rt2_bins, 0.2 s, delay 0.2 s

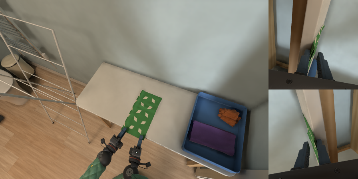R 503 57 10, 97 15 -18, -19 0 -98, 18. L 503 177 10, 97 -14 -18, 18 0 98, 18. Base. Camera 368 -44 953, 41 27 -87, 43 -90 -8

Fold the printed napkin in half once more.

0 128 128 126 128 128 128 239 127 128 126 128 128 128 238 128 128 128
